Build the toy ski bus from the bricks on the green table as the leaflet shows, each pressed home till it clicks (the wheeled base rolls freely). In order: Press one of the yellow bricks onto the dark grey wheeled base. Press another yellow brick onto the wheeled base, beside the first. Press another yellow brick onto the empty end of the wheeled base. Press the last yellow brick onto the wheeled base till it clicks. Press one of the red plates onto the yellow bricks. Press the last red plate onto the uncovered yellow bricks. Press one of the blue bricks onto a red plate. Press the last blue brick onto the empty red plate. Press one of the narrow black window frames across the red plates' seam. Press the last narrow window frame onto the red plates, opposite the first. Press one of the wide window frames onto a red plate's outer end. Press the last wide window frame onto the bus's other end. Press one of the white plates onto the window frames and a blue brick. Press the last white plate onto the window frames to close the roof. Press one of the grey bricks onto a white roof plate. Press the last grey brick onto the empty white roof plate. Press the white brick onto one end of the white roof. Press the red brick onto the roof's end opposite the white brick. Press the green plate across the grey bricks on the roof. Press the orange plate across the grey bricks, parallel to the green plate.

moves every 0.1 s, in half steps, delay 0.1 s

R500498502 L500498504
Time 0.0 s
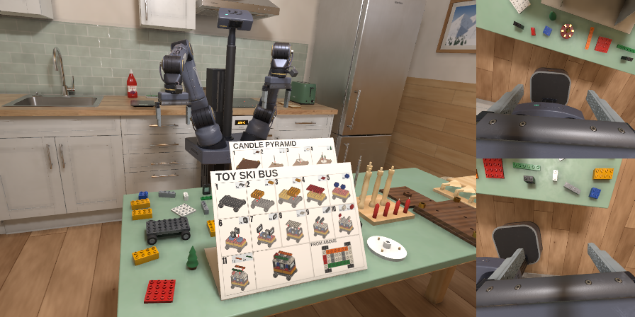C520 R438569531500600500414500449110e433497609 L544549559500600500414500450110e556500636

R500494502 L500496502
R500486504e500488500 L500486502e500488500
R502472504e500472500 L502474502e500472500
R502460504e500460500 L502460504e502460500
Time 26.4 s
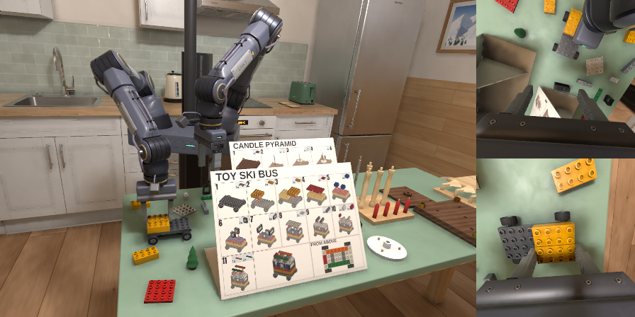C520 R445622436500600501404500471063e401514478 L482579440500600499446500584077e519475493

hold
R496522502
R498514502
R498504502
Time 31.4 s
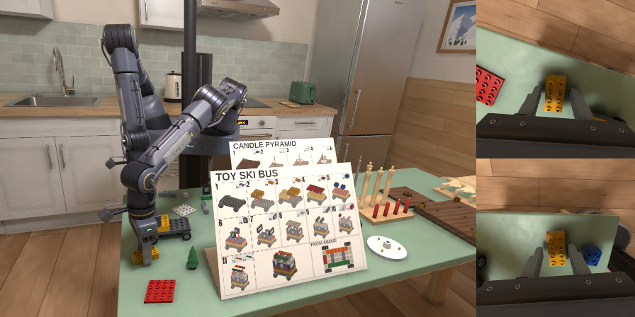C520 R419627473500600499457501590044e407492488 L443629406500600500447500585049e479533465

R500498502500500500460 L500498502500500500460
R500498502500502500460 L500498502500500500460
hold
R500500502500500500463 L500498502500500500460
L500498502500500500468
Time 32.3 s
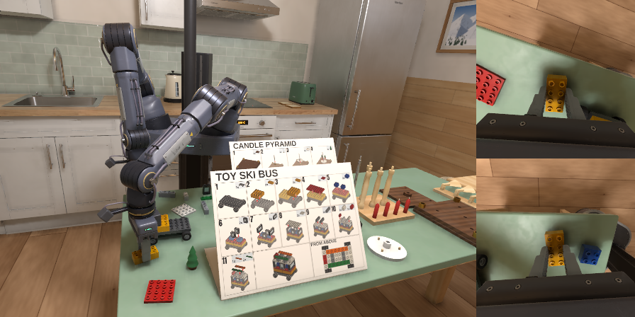C520 R419625473500600499457500590025e406490489 L443628405500600500447500585030e480531465

R500464504 L500464504
R500474504 L500474502
L500490504
hold
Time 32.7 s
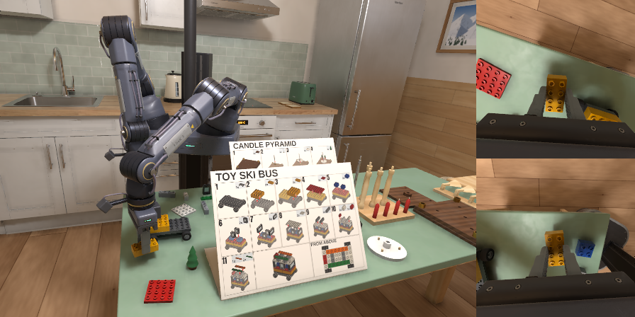C520 R419620474500600500457500590025e405486491 L443623406500600500447500585030e480528465

hold
R500476502 L504474506500504500500
R498452502e471468523 L510450514500510500500
R498434502e461456531 L525432537500516500500e546424509
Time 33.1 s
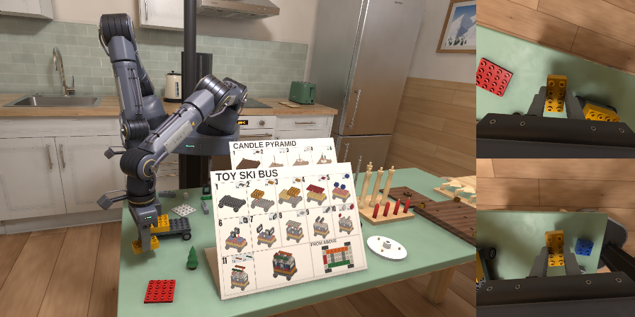C520 R419615473500600499457500590025e402482494 L444618407500600500450500587030e483522465

R498430502 L540432565500520500500e566402516
R500438500 L556444589500522500500e575396526
R500458502 L567470602500522498500e571412532
R500480502 L562498590502520498500
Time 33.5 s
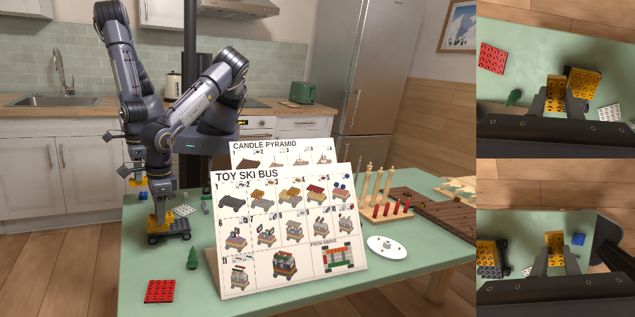C520 R419603473500600499457500590025e396474501 L455607424500600498464502593030e498500470

L550516571502516500500
L531528541502510500500
L510530514
L500522502
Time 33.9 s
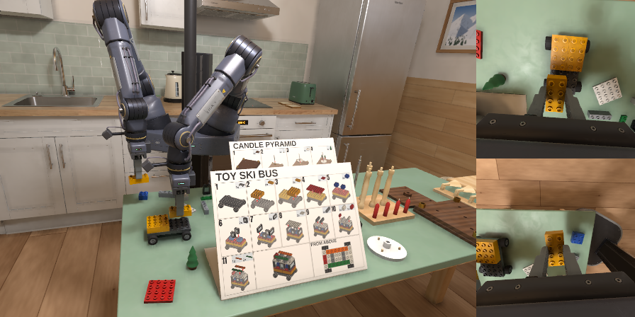C520 R419602473500600500457500590025e396473502 L462612433500600500472500596030e503498472

hold
hold
hold
L498506504
L498514506
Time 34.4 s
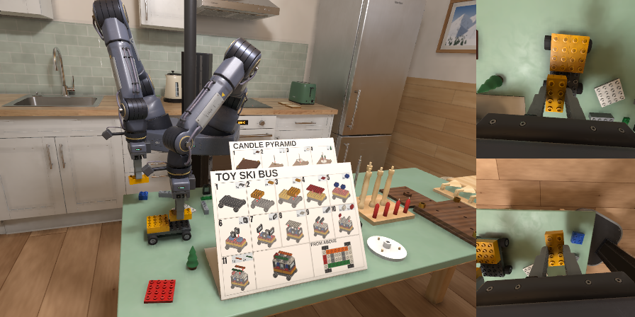C520 R419602473500600500457500590025e396473502 L462613433500600500472501596030e502499471

L498520504
L498520502
L498518502
L498516502
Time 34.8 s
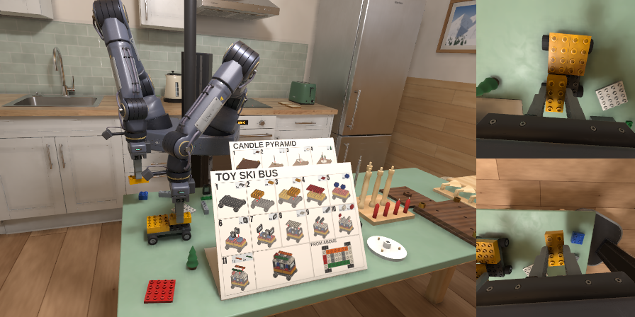C520 R419602473500600500457500590025e396473502 L462618433501600500472500596030e501502470

L498512500
L498508500
L500508502
L500506502
